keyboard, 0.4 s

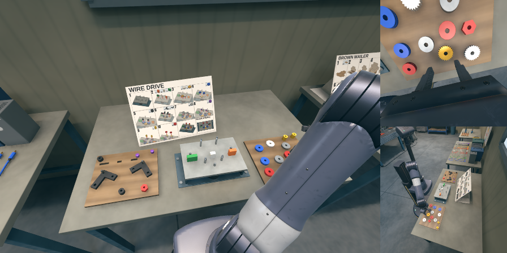R 456 614 367, 0 100 0, 98 0 18, 54. Base. Head -10 46. Camera 677, 0 72 70, 100 0 0

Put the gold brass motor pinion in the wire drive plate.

> d8 f28 w23 q3
